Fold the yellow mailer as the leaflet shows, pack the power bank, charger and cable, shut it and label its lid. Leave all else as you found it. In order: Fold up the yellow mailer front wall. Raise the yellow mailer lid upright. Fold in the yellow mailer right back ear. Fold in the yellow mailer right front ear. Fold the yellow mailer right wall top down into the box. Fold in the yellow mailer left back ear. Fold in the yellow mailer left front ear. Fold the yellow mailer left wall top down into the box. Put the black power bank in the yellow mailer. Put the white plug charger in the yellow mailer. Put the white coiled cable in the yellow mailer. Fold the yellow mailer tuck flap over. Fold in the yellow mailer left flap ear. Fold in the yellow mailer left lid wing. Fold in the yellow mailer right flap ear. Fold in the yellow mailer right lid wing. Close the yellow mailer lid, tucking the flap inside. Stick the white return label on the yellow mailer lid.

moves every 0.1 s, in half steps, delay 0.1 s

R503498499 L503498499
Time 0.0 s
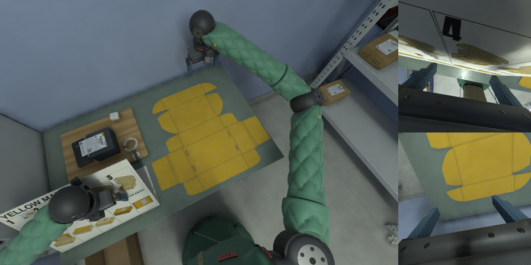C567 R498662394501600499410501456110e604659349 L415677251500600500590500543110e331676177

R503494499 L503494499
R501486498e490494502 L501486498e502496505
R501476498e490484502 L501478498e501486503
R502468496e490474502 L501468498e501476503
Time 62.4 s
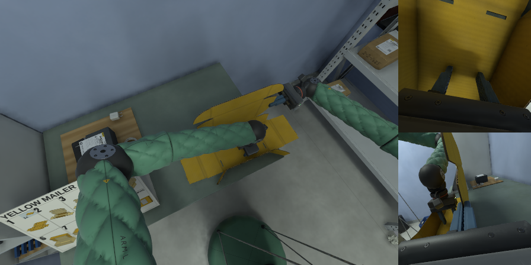C567 R569673358409499459459503591002e690647276 L546712317500600500539500408050e444602268

R488504516 L489494495
R492502507 L480482491
L473472487502500501507
L454474481
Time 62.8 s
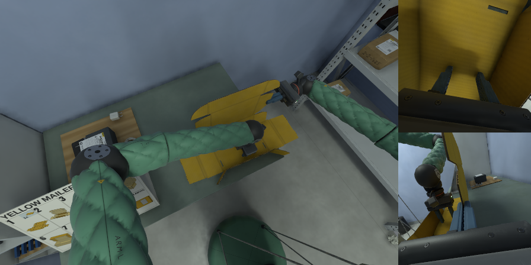C567 R567674362409499459459505591002e686647279 L543710317500600501540500408050e441601266

L432482475500500500517e448478474
L417490470
L411494469500500500509
L408496470e439480456
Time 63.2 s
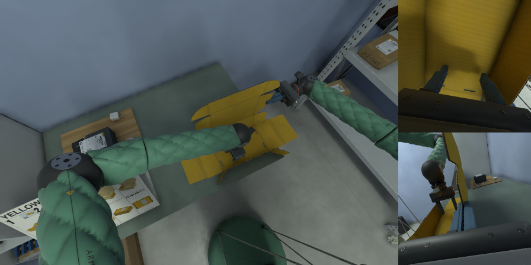C567 R567674361409499459459505591002e686647279 L528707311500600501540501408075e430596260

L409496469500500500510
L408498466
L407502463498500499510e443482447
L410500467
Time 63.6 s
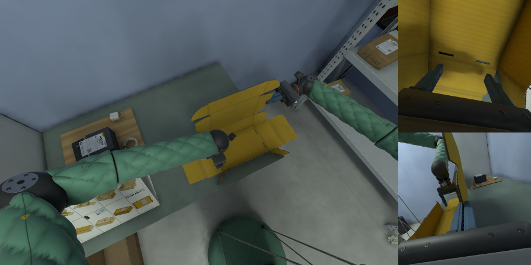C567 R567674361409499459459505591002e686647279 L508707305500600501540501408095e415592249

L413500469500500500507
L419504469e459484455
L434506471500500500506
L449510476
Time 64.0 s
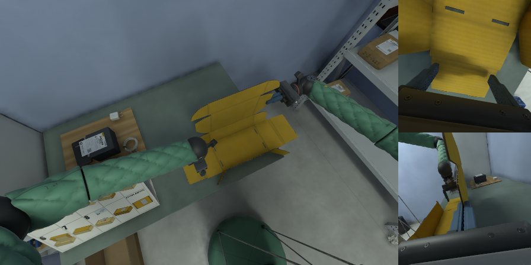C567 R567674361409499459459505591002e687647279 L491708298501600501539501408109e404587237

L462514482
L471516487
L480516491
L488514492
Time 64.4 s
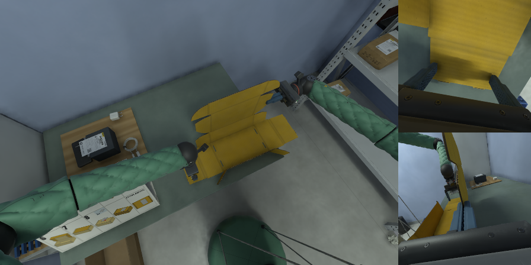C567 R567674361409499459459505591002e686648279 L483711295501600501540500408109e400587230

L492512494
L494514495
L492516494
hold
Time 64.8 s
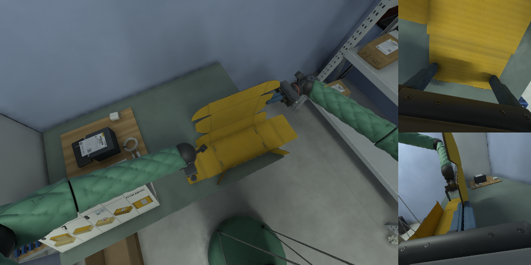C567 R567674361409499459459504591002e686648279 L483712295501600501539500408108e399588229

hold
R502498490510500502500
R507498481521500507500
R510496474528500511500
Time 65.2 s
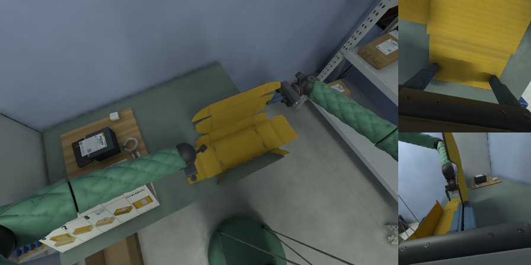C567 R568674360409499459459500591002e686648279 L483712295501600501539500408108e399588229

R512496470530500512500
R513498467532500512500
R514498465533502513500
R515500463535500514500
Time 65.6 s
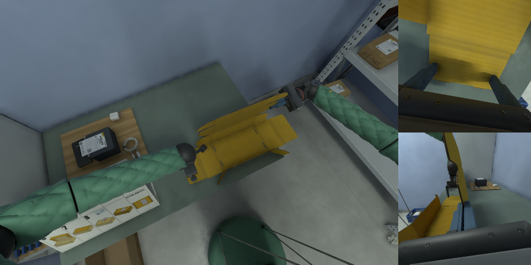C567 R571673354409499459460478589002e689649272 L483712295502600501539500408108e399588229

R516504461537500515500
R516506461536500517500
R519510460536502517500
R518512457537500515500
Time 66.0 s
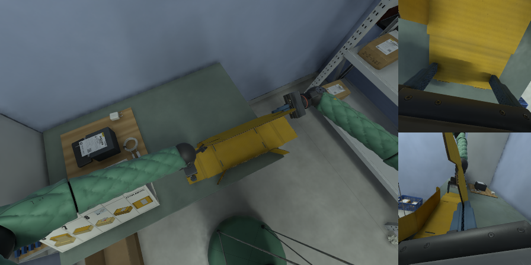C567 R574675345409499458464452580002e692652264 L482712295501600501540500408108e399588229

R518516456537500515500
R518518456537500515500
R519520458536500517500
R518520462534500516500
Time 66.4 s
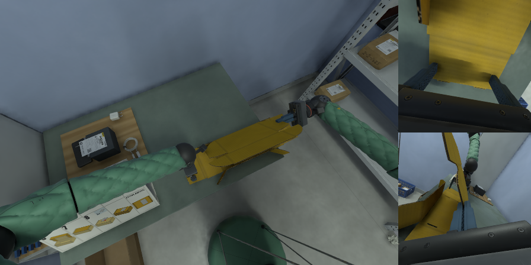C567 R578679336409500458470430565002e694655254 L482712295501600501540500408108e399588229

R516522466532500513500
R515524467528500511500
R513524471524500511500
R510520474518502508500
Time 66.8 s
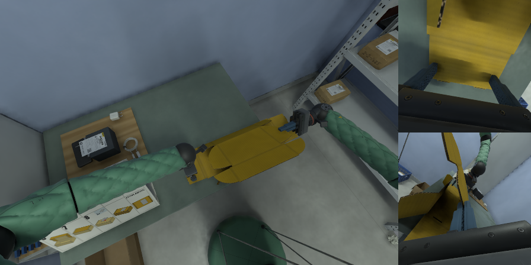C567 R582684329409500458478415548002e694657245 L482712295502600501540500408109e399588229

R509518476513500506500
R508518477507500503500
R507518479505500503500
R507514481
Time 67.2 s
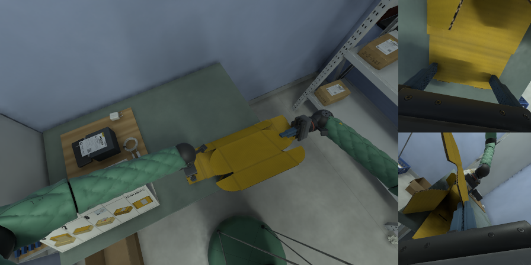C567 R584689324409500459482411541002e693659239 L482712295501600501538500408109e399588229

R508514484
R506512487
R505512489501496498500
R504510491
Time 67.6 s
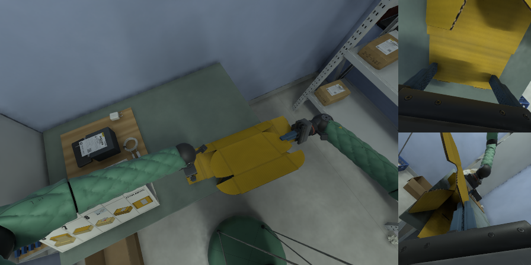C567 R584691322408499460484409539002e693659236 L482712295501600501538500407109e399588229

hold
R503504495
hold
hold
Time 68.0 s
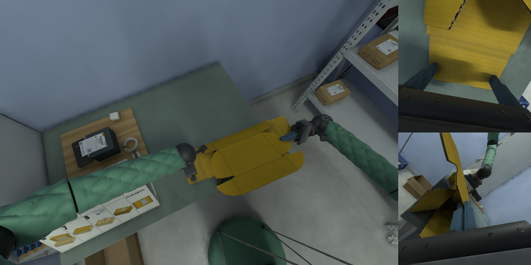C567 R585692322408499460485409538002e693660235 L482712295501600501538500407109e399588229

hold
hold
hold
hold
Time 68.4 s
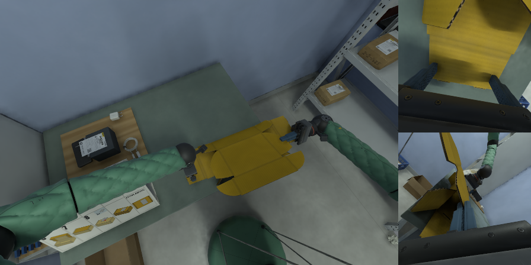C567 R585692322408499460485409538002e693660235 L482712295501600501538500407109e399588229

hold
hold
hold
hold
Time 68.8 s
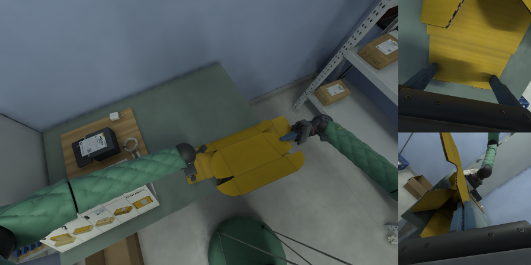C567 R585692322408499460484409538002e693660235 L482712295501600501538500407109e400588229

hold
hold
hold
hold
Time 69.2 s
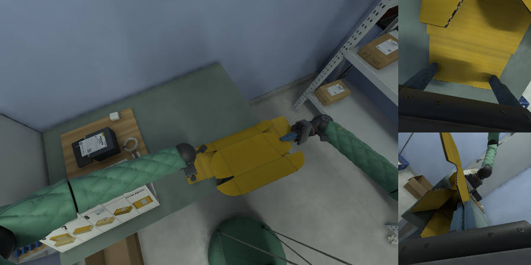C567 R585692321408499460484409538002e693660235 L482712295501600501538500407109e400588229

hold
R500494500495496496500
R498488504494496495500
R496482509494496495500
